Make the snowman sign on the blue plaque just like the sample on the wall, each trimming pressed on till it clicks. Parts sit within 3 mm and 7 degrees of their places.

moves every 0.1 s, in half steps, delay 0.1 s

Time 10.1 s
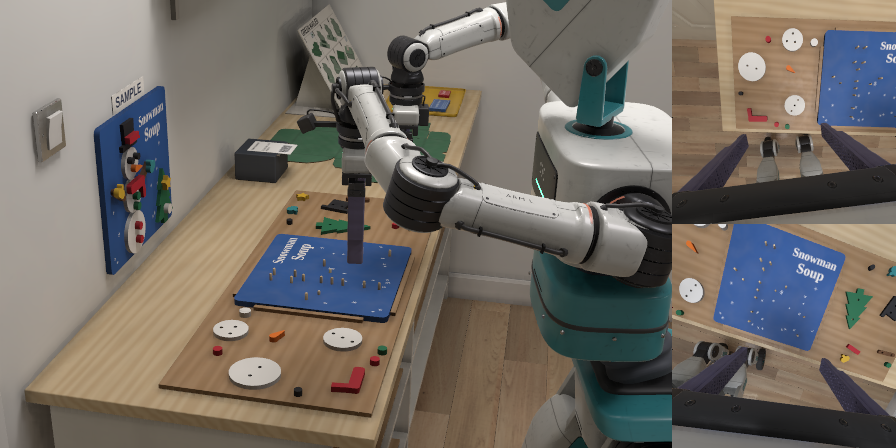C524 R538676702500600500504500600128e605596734 L514669618500600500504500600128e533618547

hold
B500500498
B500500493
B500500487
B500500480
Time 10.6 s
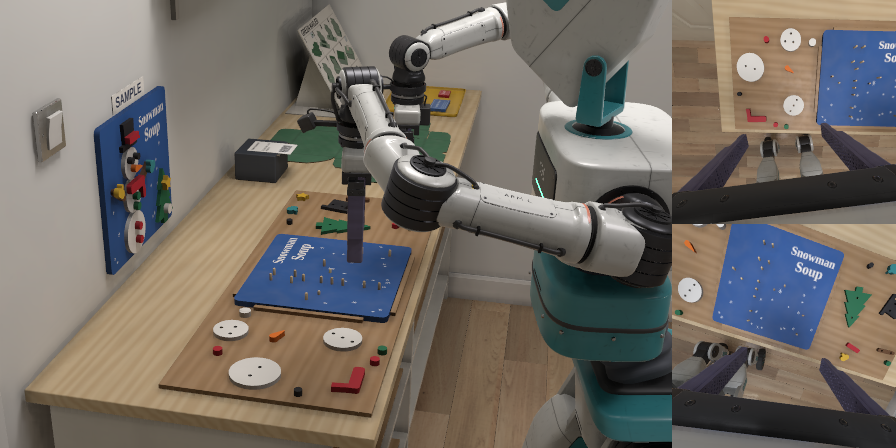C524 R539676703500600500506500600128e606596734 L514669620500600500505500600128e532617548

R501500501 B500500473
B500500467
L501500501 B500500461
B500500455
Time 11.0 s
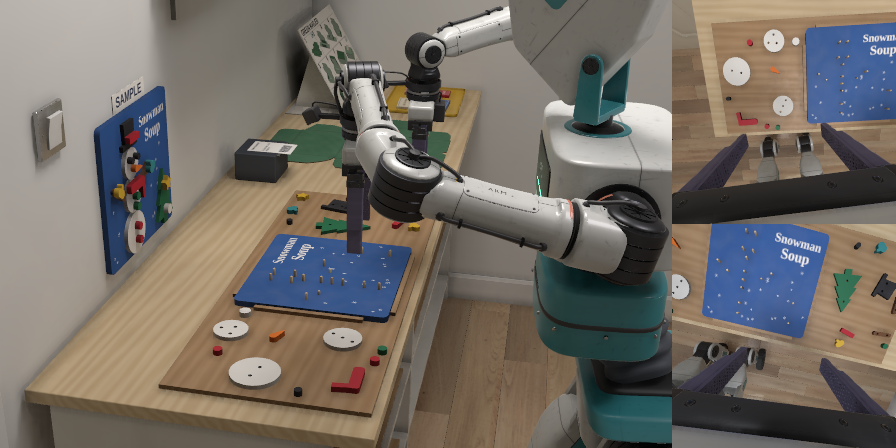C524 R547676709500600500513500599128e616596735 L515669628500600500513500599128e528618555

B500500450
L500500503 B500500444
R501500501 B500500439
B500500435
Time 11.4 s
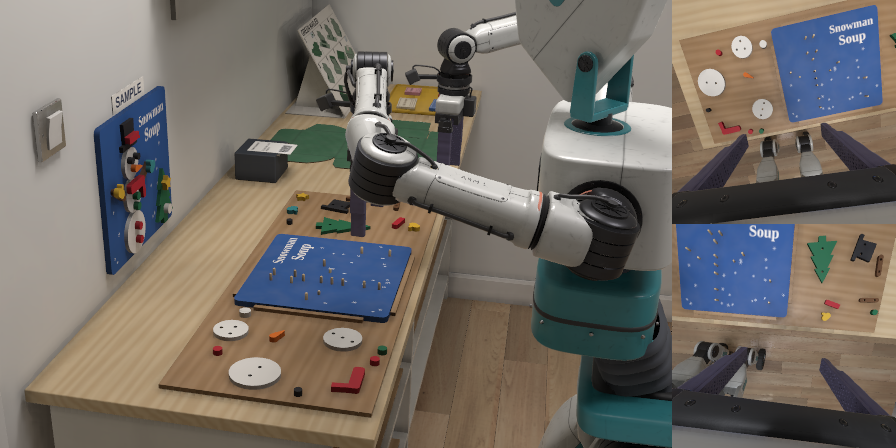C524 R563676719500600500528500596128e636596735 L519669644500600500527500596128e521618571

B500500431
B500500427
B500500424
B500500422
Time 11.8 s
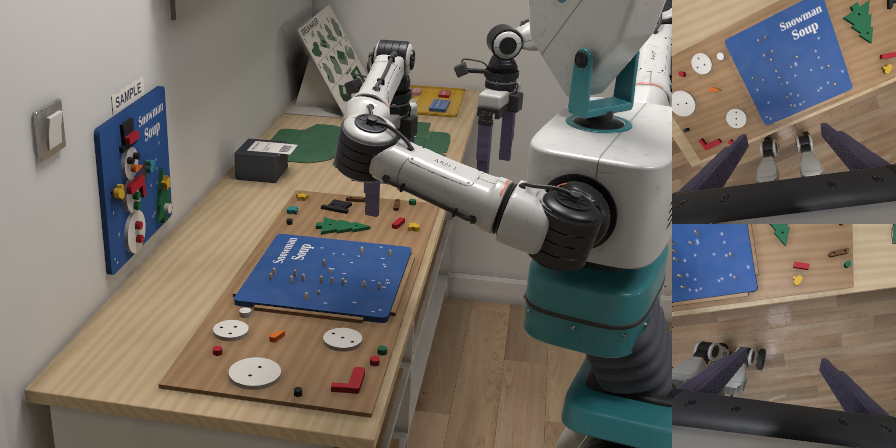C524 R592676730500600500550500587128e662597730 L531669668500600500549500587128e516618593

B500500420
B500500418
B500500416
R501500499 B500500416
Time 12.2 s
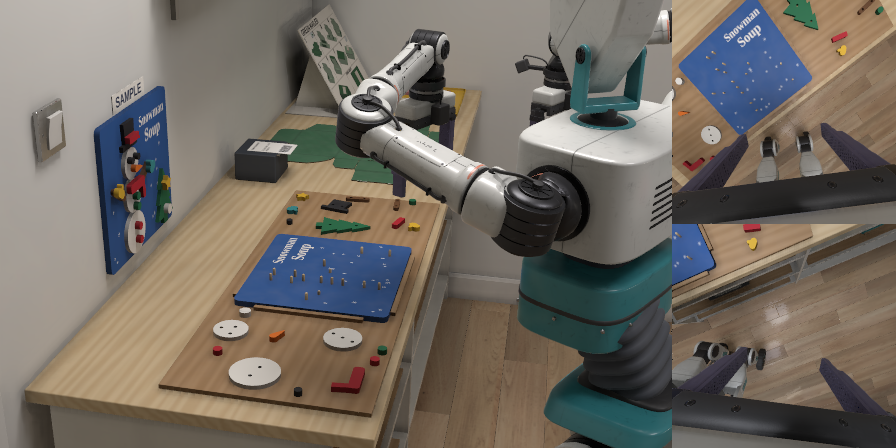C524 R623676734500600500570500572128e691597716 L549669688500600500569500572128e516617619

B500500416
B500500417
B500500418
B500500419
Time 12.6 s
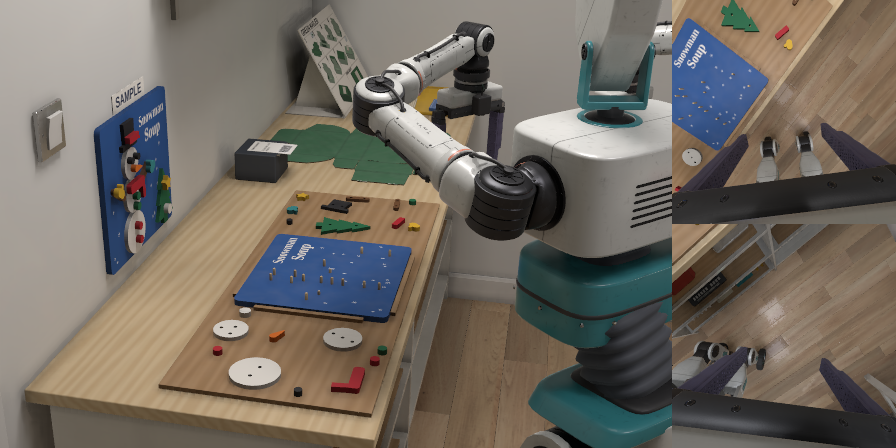C524 R655676730500600500586500552128e717597695 L572669705500600500585500552128e523617646

B500500421
B500500424
B500500428
B500500431
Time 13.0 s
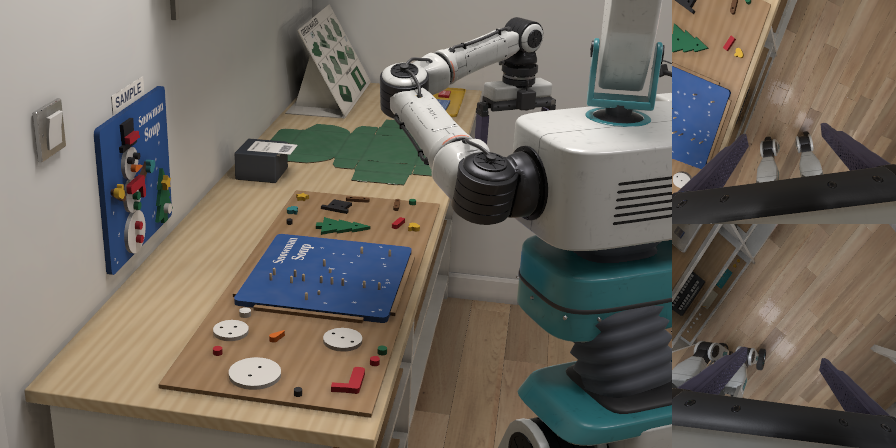C524 R680676720500600500594500533128e735597670 L594669713500600500594500533128e535617669

B500500435
B500500439
B500500444
R499500501 B500500450
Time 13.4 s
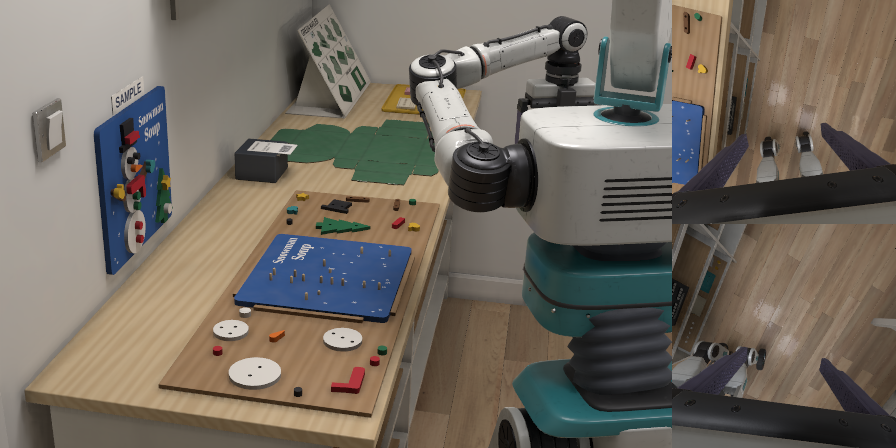C524 R704676705500600500599500511128e746597646 L618669717500600500599500511128e549617686

B500500456
B500500461
B500500467
L497500500 B500500473
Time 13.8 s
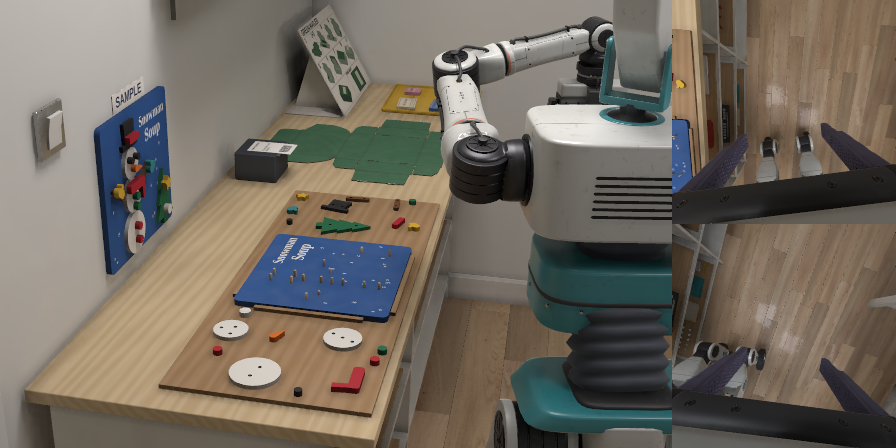C524 R716676694500600500600500498128e750597629 L632669717500600500600500498128e561617695

L497500500 B500500480
R499500501 B500500487
B500500493
R499500501 B504500501
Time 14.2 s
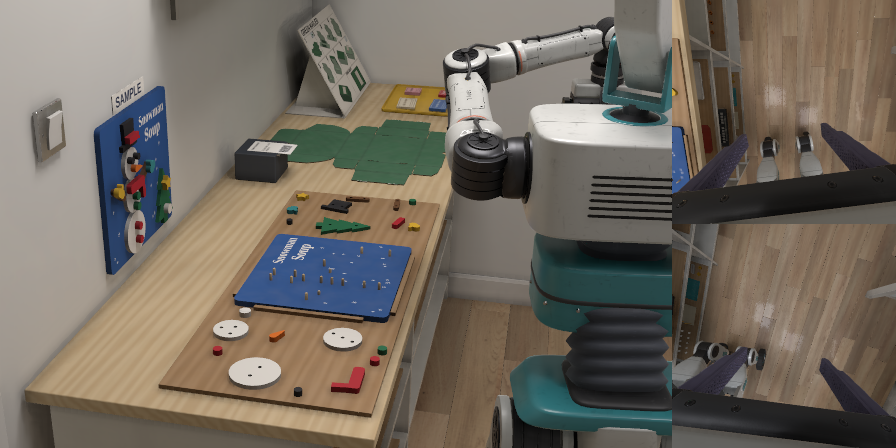C524 R720676689500600500600500493128e751596621 L638669716500600500600500493128e566618699

B514500512
B527501525
L497502506 B540501535
R499502504 B550502544
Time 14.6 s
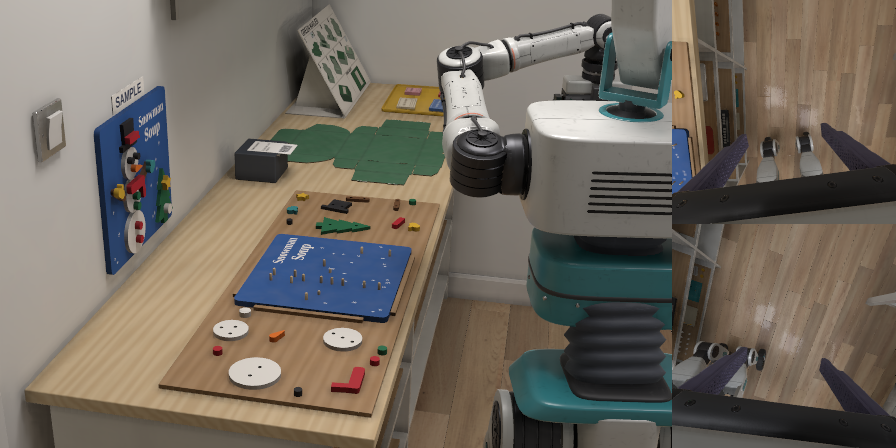C524 R717676701500600501600500498128e751596631 L633669724500600500600500498128e564617703

B557502550
R497500503 L499502501 B561503554
B561503554
B559503552
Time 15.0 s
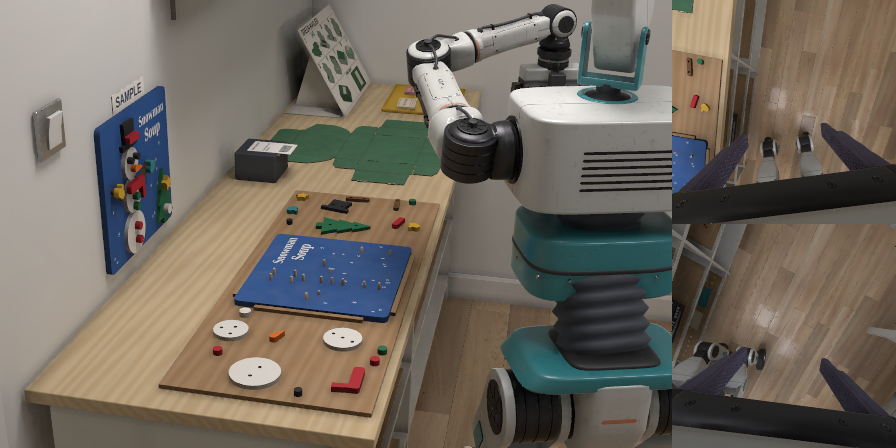C524 R701676740500600500599500513128e745596674 L615669750500600500599500513128e550618717

B553503547
B545502540
B534501531
R503498497 B521500520
